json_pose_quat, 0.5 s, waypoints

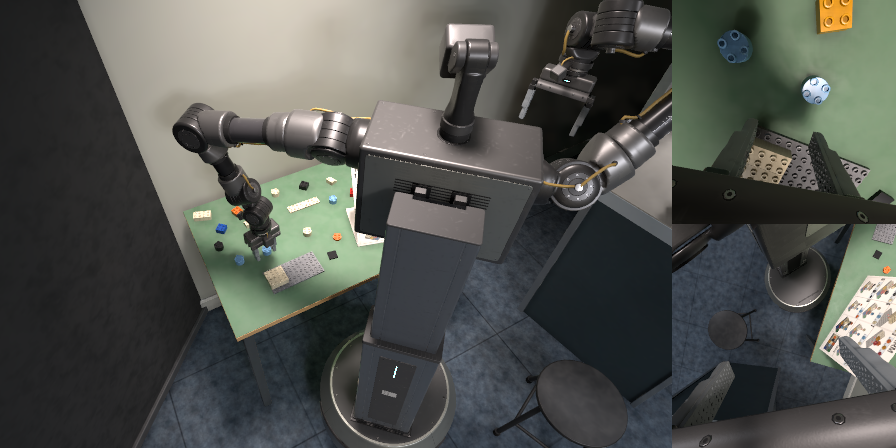R 265 -217 1377, -21 6 -98, 30 95 0, 110. L 95 504 808, 0 0 -100, 83 -56 0, 54. Base. Camera -725 38 2022, 63 17 -76, 27 -96 1
{"right": {"position": [0.265, -0.217, 1.377], "rotation": [0.108, -0.150, -0.983, -0.016], "gripper": 0.110}, "left": {"position": [0.095, 0.504, 0.808], "rotation": [0.001, 0.883, 0.469, 0.002], "gripper": 0.054}, "base": [0.000, 0.000, 0.000]}

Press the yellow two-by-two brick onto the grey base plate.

{"right": {"position": [0.266, -0.216, 1.377]}, "left": {"position": [0.182, 0.594, 0.796], "rotation": [0.000, 0.785, 0.620, -0.001]}}
